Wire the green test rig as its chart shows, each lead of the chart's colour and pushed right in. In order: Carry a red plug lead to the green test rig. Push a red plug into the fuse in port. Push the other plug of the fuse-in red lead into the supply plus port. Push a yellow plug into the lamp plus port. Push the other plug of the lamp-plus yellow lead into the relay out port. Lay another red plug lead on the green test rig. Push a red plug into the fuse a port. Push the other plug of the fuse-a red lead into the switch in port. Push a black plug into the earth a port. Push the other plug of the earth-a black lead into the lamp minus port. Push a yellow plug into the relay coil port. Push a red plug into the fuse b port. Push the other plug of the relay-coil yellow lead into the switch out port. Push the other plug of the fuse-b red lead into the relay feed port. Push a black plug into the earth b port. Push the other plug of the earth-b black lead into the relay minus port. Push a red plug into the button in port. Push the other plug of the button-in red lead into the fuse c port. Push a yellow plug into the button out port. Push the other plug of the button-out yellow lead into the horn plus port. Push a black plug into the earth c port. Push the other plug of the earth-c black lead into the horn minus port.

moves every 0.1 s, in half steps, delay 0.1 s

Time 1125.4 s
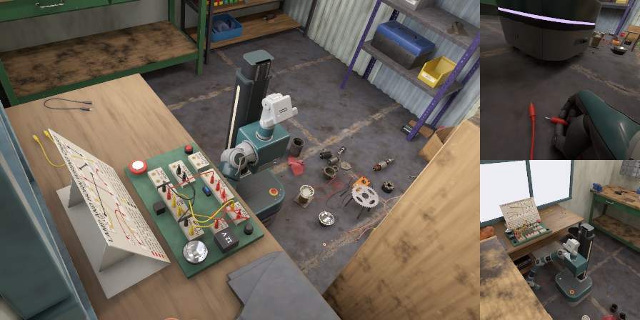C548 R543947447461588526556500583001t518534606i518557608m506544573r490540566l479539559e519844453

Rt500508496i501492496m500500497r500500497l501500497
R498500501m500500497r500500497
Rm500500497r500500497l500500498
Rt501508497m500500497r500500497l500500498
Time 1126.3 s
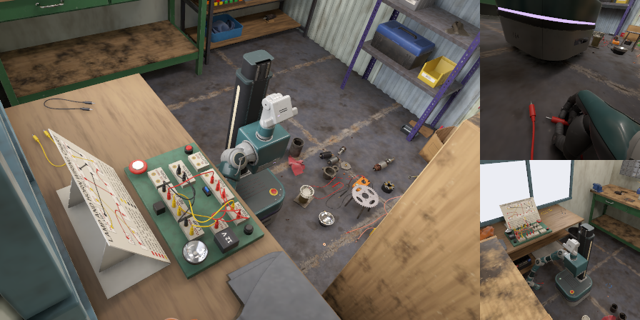C548 R543947447462588526556500583000t518535606i519556607m507544564r490541557l479540552e519844453

hold
hold
Rr500501499l500501499
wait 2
R498496501
R498492501
R500488500
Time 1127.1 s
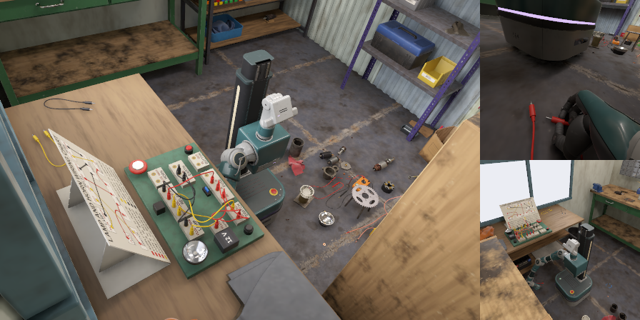C548 R542947447461588526556500583001t518535606i519556607m507545563r490542556l478542551e519844453

R502486499
R500484500
R499482503
R498478501
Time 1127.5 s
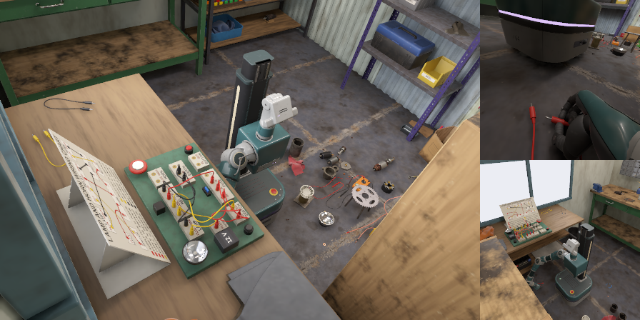C548 R542944447462588526556500583000t518535606i519556607m507545563r490542556l478542551e517842452

R500474500
R502470499
R504468501
R509464501
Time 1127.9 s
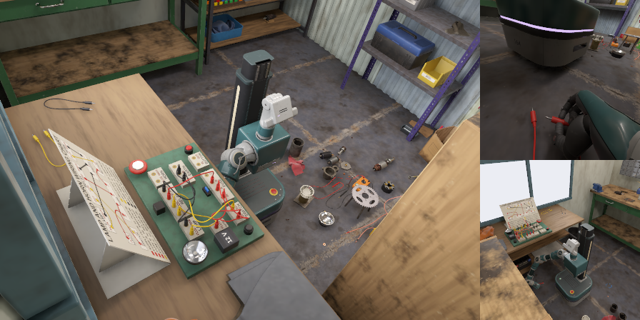C548 R542939447462589526556500583000t518535606i519556607m507545563r490542556l478542551e513838451

R513460502
R522454503
R530450507e492470488
R541446509
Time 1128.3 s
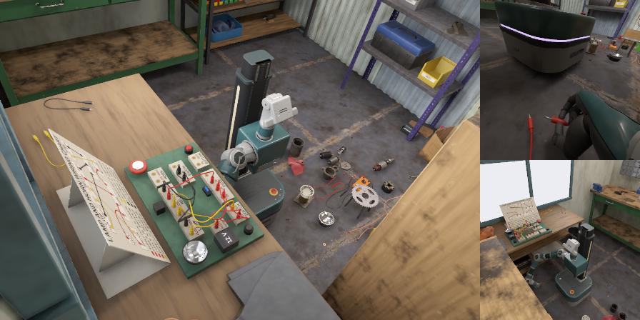C548 R545932447461588526556500583000t518535606i519556607m507545563r490542556l478542551e509833449

R546442512
R549438513
R548434511501502502500
R553430512
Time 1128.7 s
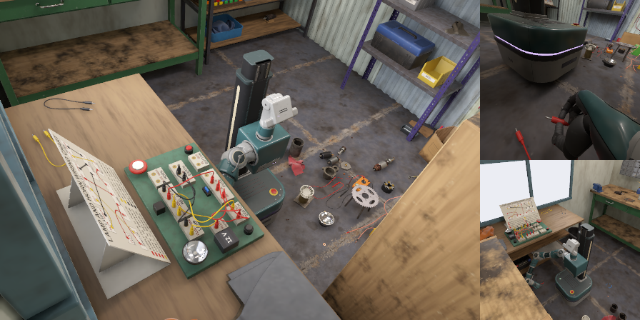C548 R554920450461589526556500583000t518535606i519556607m507545563r490542556l478542551e509827447

R557428512503502503500e514474487
R560428515503504503500
R562430521
R565428524503502501500
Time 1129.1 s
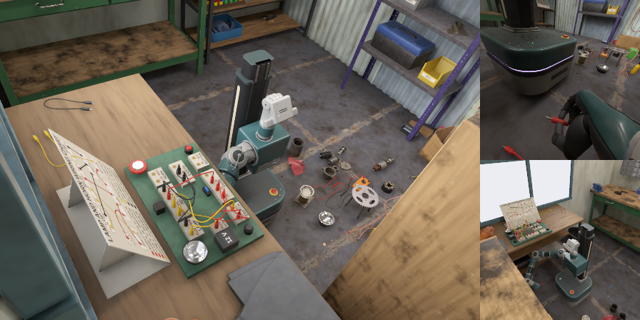C548 R566905452460587528558500582000t518535606i519556607m507545563r490542556l478542550e511822444

R572424526503502503500
R579420526503504503500e541476484
R580416530501504504500
R577412533501502504500
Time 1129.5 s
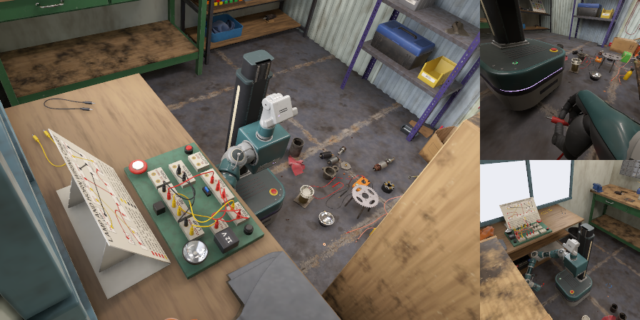C548 R580890457459586530559500580000t518535606i519556607m507545563r490542556l478542551e516818442

R572410539503502503500
R569412542503504501500e542472488
R566414545
R562416546
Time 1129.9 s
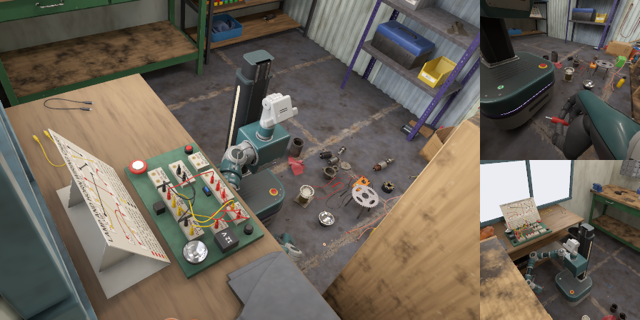C548 R595872465458585532561500579000t518535606i519556607m507545563r490542556l478542551e525813439

R560418547500502500500
R563420548500504500500
R564422550e556466498
R563424548502504499500
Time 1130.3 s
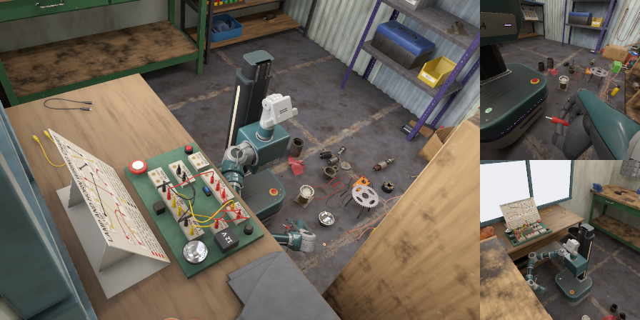C548 R610853475459585533562500578000t518535606i519556607m507545563r490542556l478542550e538805437

R560426545
R557432544
R554438547500502500500e558468508
R550442548
